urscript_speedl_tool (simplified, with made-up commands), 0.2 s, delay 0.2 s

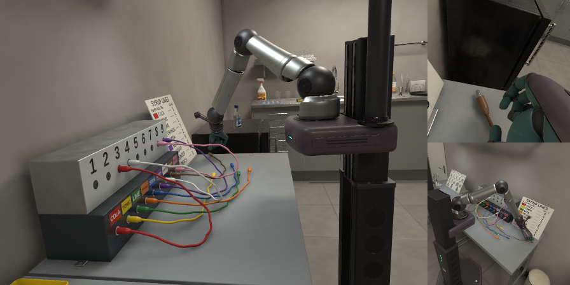R -31 371 1542, -30 94 14, 43 0 90, 13, tips 17 27 107, 17 67 108, 7 43 74, -10 40 63, -21 39 59. Base. Camera 416, -1 21 98, 100 7 0

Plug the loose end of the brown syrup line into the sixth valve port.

speedl(in_tool([0.020, 0.035, -0.008, -0.20, 0.01, 0.67]), a=5)
rq_move(216)
set_thumb([0.000, 0.000, 0.000])
set_index([0.000, 0.000, 0.000])
set_middle([0.000, 0.000, 0.000])
set_ring([0.000, 0.000, 0.000])
set_little([0.000, 0.000, 0.000])
set_base([0.000, 0.000, 0.00])
